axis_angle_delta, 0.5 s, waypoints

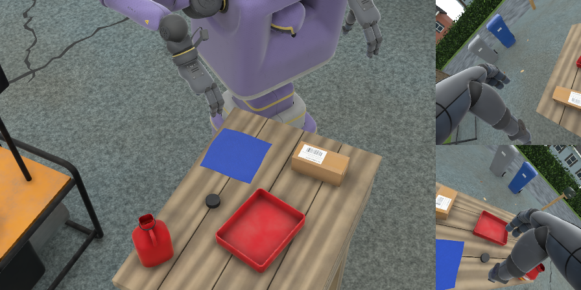R 369 -423 1111, 0 0 -100, 100 2 0, 71, tips 17 -3 105, 26 83 107, 7 83 107. L 482 -33 1192, 0 0 -100, -100 0 0, 83, tips 17 11 104, 26 -92 107, 7 -92 107. Camera 1289 -881 2112, -58 30 -75, 52 85 -6

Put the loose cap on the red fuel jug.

right position: 4.1 -3.0 -10.4; rotation: 0.00 -0.02 1.00 9.3; gripper: 5.0; thumb: 0.0 1.0 0.1; index: 0.0 -0.8 0.0; middle: 0.0 -0.6 0.0
